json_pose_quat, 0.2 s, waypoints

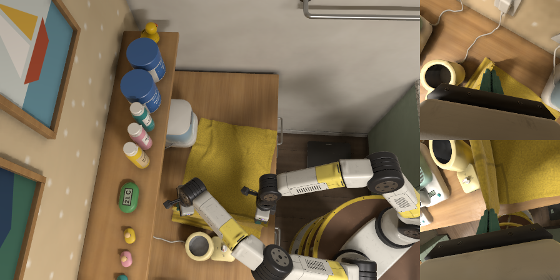R 467 290 1065, -15 29 -95, 58 -75 -32, 2. L 713 495 1063, 17 29 -94, 86 -51 0, 2. Camera 387 450 2526, 30 -15 -94, -64 -76 -8
{"right": {"position": [0.467, 0.290, 1.065], "rotation": [0.163, -0.935, -0.314, 0.027], "gripper": 0.002}, "left": {"position": [0.713, 0.495, 1.063], "rotation": [0.086, -0.856, -0.488, -0.147], "gripper": 0.002}}

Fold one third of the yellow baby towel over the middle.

{"right": {"position": [0.482, 0.270, 1.040], "rotation": [0.197, -0.928, -0.312, 0.054], "gripper": 0.000}, "left": {"position": [0.725, 0.479, 1.038], "rotation": [0.090, -0.846, -0.503, -0.150], "gripper": 0.000}}
